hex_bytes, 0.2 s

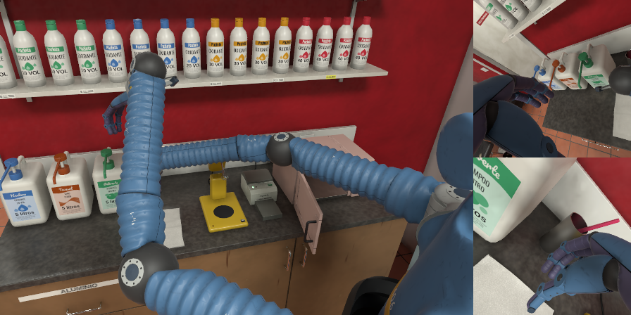R -329 854 1158, 2 100 -7, -24 7 97, 40, tips 15 13 144, 23 69 143, 6 69 142, -11 69 138. L -292 445 899, 0 100 0, 87 0 -49, 116, tips 15 27 139, 23 -111 142, 6 -111 142, -10 -112 137. Camera 1821, 1 50 87, 100 -3 0

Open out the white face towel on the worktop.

80280B8068008007FEA738008008008008008008008008008008008007FF8047FE8008007FE000800800800800800800800800800800800800
